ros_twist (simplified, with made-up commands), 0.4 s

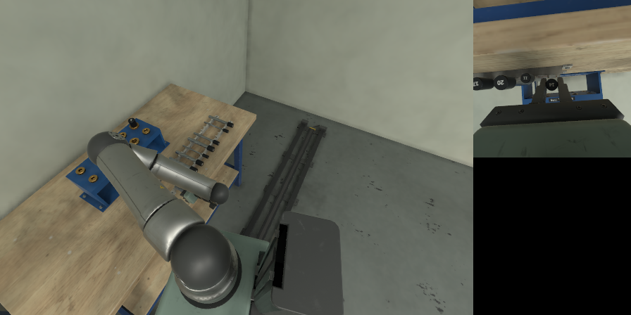R 283 -297 40, 85 -23 -48, 26 96 0, 21. Base. Camera -50 78 824, 14 -58 -80, -97 -24 0

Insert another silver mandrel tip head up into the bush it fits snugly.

twist: {linear: {x: 0.042, y: -0.040, z: 0.135}, angular: {x: 0.35, y: 0.09, z: -0.31}}
gripper: {position: 0.000}
cmd_vel: {linear: {x: 0.000, y: 0.000}, angular: {z: 0.000}}
